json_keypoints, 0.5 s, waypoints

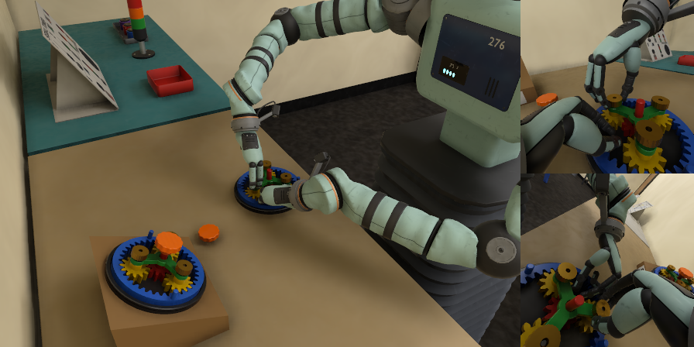R 454 -181 53, -1 -1 -100, 31 95 -1, 19, tips 12 22 104, 18 55 106, 3 54 105. L 426 -148 17, -24 -65 -73, -93 36 -1, 0, tips 14 -31 105, 13 -48 106, 4 -36 63. Base. Camera 765 489 620, -35 -72 -60, -90 44 0
{"right": {"points": [454.3, -179.7, 172.6, 447.5, -199.8, 52.9, 459.6, -162.3, 52.4], "thumb": [12.2, 22.4, 104.1], "index": [18.0, 55.1, 105.5], "middle": [3.4, 53.9, 104.6]}, "left": {"points": [455.1, -70.3, 103.9, 416.9, -144.2, 16.8, 435.6, -151.4, 17.0], "thumb": [14.0, -31.0, 104.7], "index": [13.3, -48.2, 105.6], "middle": [4.4, -36.3, 62.6]}, "base": [0.0, 0.0, 0.000]}

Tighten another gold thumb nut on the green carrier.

{"right": {"points": [453.3, -180.2, 171.9, 441.6, -185.2, 52.0, 463.5, -175.7, 51.8], "thumb": [14.4, 33.6, 101.1], "index": [17.2, 46.5, 103.0], "middle": [3.2, 50.1, 102.8]}, "left": {"points": [454.8, -71.9, 94.1, 413.8, -143.6, 6.1, 438.1, -153.0, 6.2], "thumb": [5.0, -25.8, 104.6], "index": [12.2, -52.4, 105.7], "middle": [4.3, -36.2, 62.6]}, "base": [-0.1, -0.1, 0.000]}
